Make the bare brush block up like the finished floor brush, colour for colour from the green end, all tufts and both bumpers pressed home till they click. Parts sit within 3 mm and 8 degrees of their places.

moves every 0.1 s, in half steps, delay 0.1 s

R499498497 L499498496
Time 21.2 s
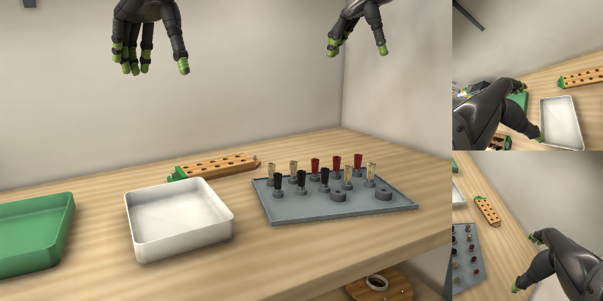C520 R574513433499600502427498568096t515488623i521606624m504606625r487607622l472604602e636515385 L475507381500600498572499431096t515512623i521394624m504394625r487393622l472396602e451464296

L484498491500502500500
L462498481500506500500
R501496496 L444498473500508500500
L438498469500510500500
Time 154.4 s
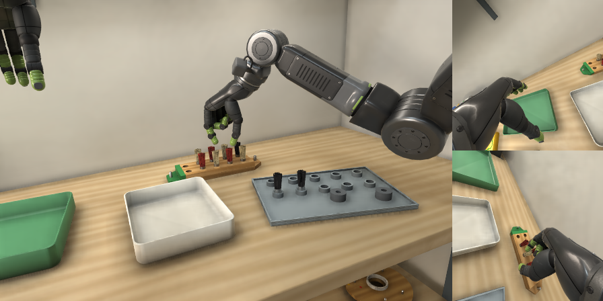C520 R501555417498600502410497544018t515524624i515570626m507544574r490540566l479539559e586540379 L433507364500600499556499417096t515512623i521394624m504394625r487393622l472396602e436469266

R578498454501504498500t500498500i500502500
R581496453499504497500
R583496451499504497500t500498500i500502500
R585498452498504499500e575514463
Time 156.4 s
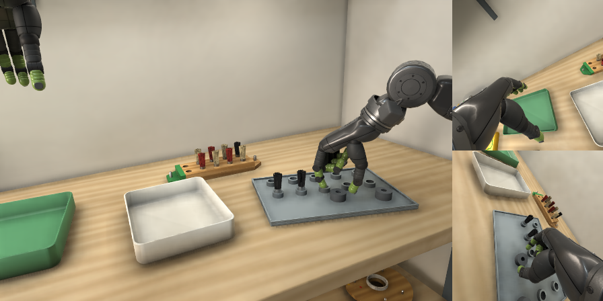C520 R552574388499600502414498552026t515519624i515575626m506544574r490540566l479539559e636544340 L433507364500600499556499417096t515512623i521394624m504394625r487393622l472396602e436470267

R501510498
hold
hold
hold
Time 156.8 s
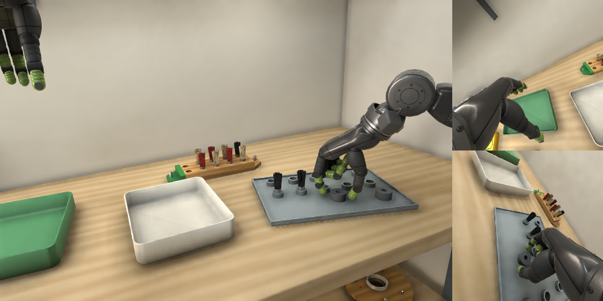C520 R552576388499600502414498552026t515519624i515575626m506544574r490540566l479539559e636544339 L433507364500600499556499417096t515512623i521394624m504394625r487393622l472396602e436470267

hold
hold
R498500499
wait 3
Rt500505500i500494500
hold
Rt500505500i500494500
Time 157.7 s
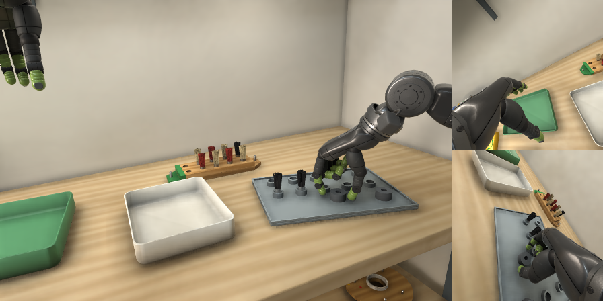C520 R552576388499600502414498552022t515521624i515572626m506544574r490540566l479539559e636544339 L433507364500600499556499417096t515512623i521394624m504394625r487393622l472396602e436470267

Rt500504500i500494500
Rt500504500i500494500
Rt500504500i500493500
Rt500503499i500494498
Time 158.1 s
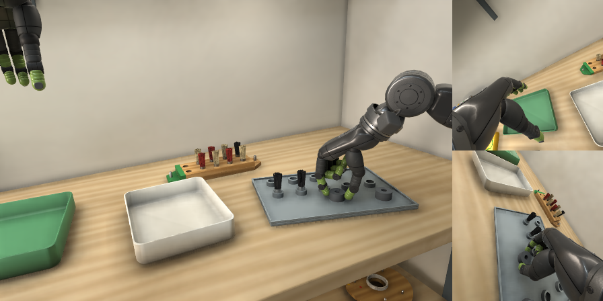C520 R552576388499600502414498552015t515525625i515567626m507544574r490540566l479539559e636544339 L433507364500600499556499417096t515512623i521394624m504394625r487393622l472396602e436470267

Rt501511497i502488496m500500498r500500498l500500498
Rt502519494i503482493m500500497r500500497
Rt502521494i503481494m500500497r500500497l501500497
Rt502521494m500500497r500500497
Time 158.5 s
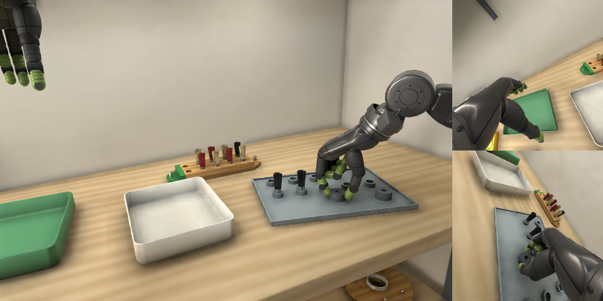C520 R552576388499600502414498552014t515526624i515564625m507544572r490540564l479539558e636544339 L433507364500600499556499417096t515512623i521394624m504394625r487393622l472396602e436470267

Rm500500497r500500497l501501497
Ri503481493m500500497r500500497
Rm500500497r500500497l500500498
Rm500500497r500500497l500500498
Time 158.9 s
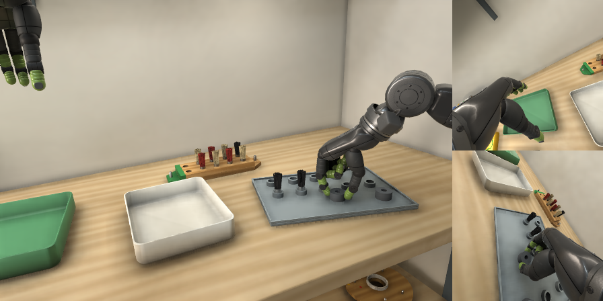C520 R552576388499600502414498552013t515526624i515564625m507544568r490540560l479540554e636544339 L433507364500600499556499417096t515512623i521394624m504394625r487393622l472396602e436470267

hold
R501496498m500500497r500501498l500501498
R501492498
R501486498
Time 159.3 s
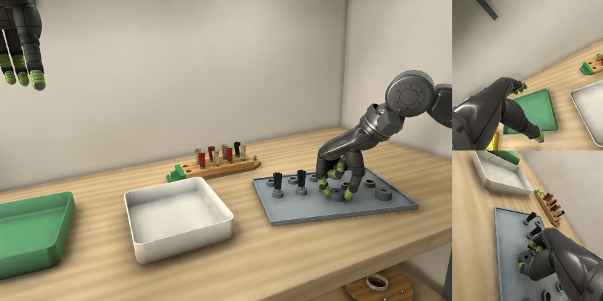C520 R552576388499600502414498552013t515526624i515564625m507544564r490541558l479540552e636544339 L433507364500600499556499417096t515512623i521394624m504394625r487393622l472396602e436470267

R501480498t501520494m500501499r499501499l500501499
R500474500
R500468500
R500462500r500502499
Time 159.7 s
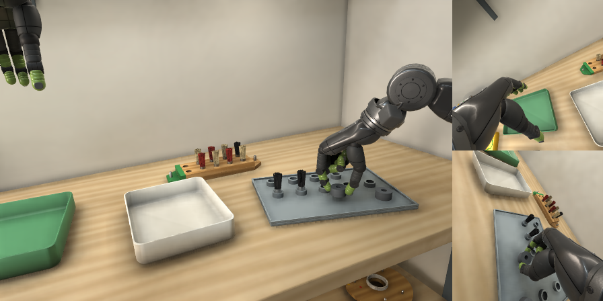C520 R552572388499600502414498552014t515526624i515564625m507545563r490542557l478541551e636544341 L433507364500600499556499417096t515512623i521394624m504394625r487393622l472396602e436470267

R498456499
R496450501
R493446502500502500500
R483446507500506500500
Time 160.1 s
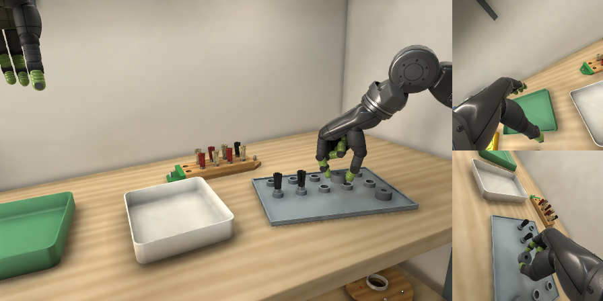C520 R552564388499600503414498552014t515526624i515564625m507545563r490543556l478541551e635543347 L433507364500600499556499417096t515512623i521394624m504394625r487393622l472396602e436470267

R468450513500510500500
R451464522500514500500e430520553
R439480526498516499500
R427492529500518500500
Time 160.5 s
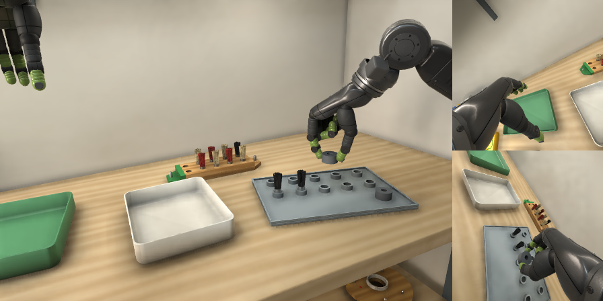C520 R545556391499600503418498558014t515526624i515564625m507545563r490543556l478541551e623547357 L433507364500600499556499417096t515512623i521394624m504394625r487393622l472396602e436470267

R423496530500518500500
R421496531500518500500
R421496531500518500500
R420496533502518501500
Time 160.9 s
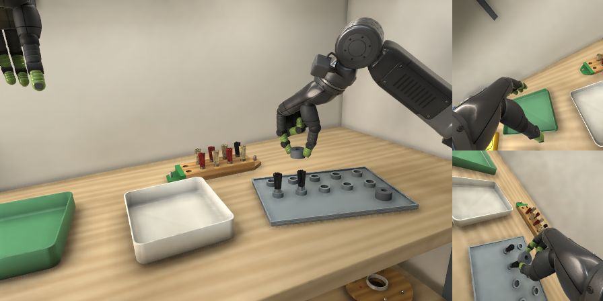C520 R529555397500600502426499567014t515526624i515564625m507545563r490543556l478541551e605549364 L433507364500600499556499417096t515512623i521394624m504394625r487393622l472396602e436470267

R418498532502520501500
R421496531502520501500
R421496529502520501500
R421494531501520503500
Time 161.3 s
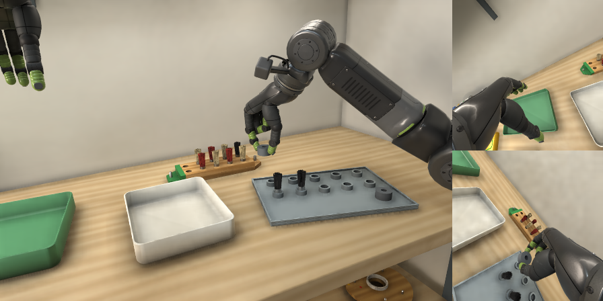C520 R513555404500600502436499577014t515526624i515564625m507545563r490543556l478541551e588548368 L433507364500600499556499417096t515512623i521394624m504394625r487393622l472396602e436470267

R417496534501520503500
R417498534502520501500
R416500532500520500500e422468519
R417498530500520500500e434458533
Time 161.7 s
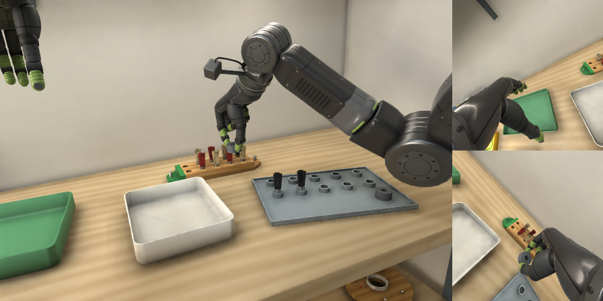C520 R496555411501600502447498585014t514526624i515564625m507545563r490543556l478541551e571543370 L433507364500600499556499417096t515512623i521394624m504394625r487393622l472396602e436470266

R418498532501520503500e442448542
R424498534501518503500e446442543
R428498535501518503500e447438540
R430498534502514501500e445440533
